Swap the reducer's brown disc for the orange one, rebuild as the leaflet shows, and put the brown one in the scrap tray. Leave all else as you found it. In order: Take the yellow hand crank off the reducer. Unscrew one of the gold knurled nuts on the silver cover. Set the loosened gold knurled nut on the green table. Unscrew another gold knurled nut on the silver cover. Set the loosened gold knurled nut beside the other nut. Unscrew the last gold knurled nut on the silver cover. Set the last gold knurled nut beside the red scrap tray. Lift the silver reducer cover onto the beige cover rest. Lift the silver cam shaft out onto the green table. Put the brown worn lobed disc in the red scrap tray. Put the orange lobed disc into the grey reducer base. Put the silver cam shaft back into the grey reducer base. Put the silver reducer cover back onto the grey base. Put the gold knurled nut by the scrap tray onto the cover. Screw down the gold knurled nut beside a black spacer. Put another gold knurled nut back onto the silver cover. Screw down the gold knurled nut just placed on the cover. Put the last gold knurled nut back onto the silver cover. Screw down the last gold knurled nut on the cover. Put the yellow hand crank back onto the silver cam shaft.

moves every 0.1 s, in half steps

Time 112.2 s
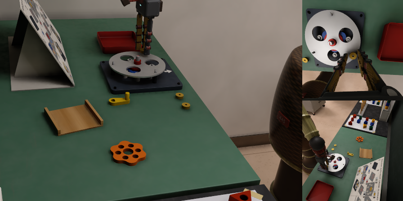C531 R508654597501600499472501596034e587518576

R504496500502568502500
R504496498500526502500
R504496498500504500500
hold
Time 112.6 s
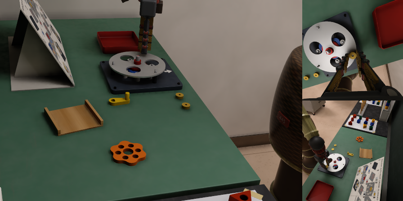C531 R508654598500600500502500600024e587517576

hold
hold
R502496498500454500500
R502496498500408500500
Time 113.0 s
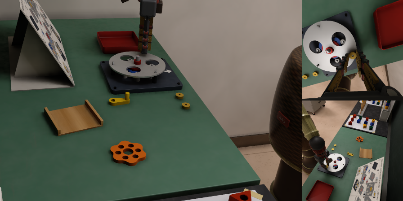C531 R508654598500600500499500600023e587518576

R502496498500388500500
R502496496500386500500
R502496496500386500500
R502496496500386500500
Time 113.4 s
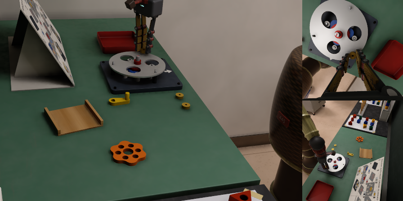C531 R508654598501600501421500562023e587517576

R502496496498386500500
R502498494498384500500
R504498494498384500500
R504498494500386500500
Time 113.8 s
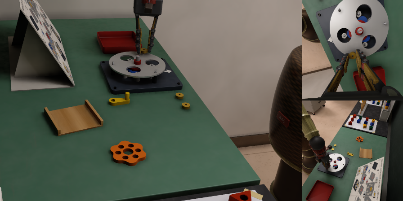C531 R508654598500600501400500494023e587517576

R504498494500386500490
R504498494500386498500
R506498495498386498500
R506498495498384498500
